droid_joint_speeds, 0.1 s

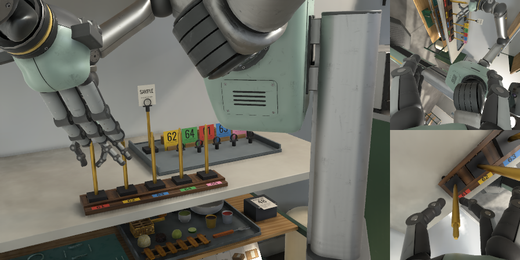R joints 106 19 -126 92 -59 14 -22, 554 -119 137, 0 0 -100, -100 -9 0, 27, tips 0 -29 145, 23 102 129, 0 16 147, -23 102 130. L joints 56 143 -61 129 -41 85 -132, 206 367 450, 11 -88 -47, 24 -44 87, 126, tips 0 76 145, 23 -74 147, 0 -74 147, -23 -74 147. Torso joints 849. Base. Camera -89 827 527, 32 -91 -27, -95 -32 -3

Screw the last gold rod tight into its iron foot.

[0.00, 0.00, 0.00, 0.00, 0.00, 0.00, 0.00, 0.87, 0.000, 0.016, 0.000, 0.000, 0.000, 0.000, 0.000, -0.019, 0.000, 0.000, 0.000, 0.000, 0.00, 0.00, 0.00, 0.00, 0.00, 0.00, 0.00, 0.00, 0.000, 0.000, 0.000, 0.000, 0.000, 0.000, 0.000, 0.000, 0.000, 0.000, 0.000, 0.000, 0.000, 0.000, 0.000, 0.00]
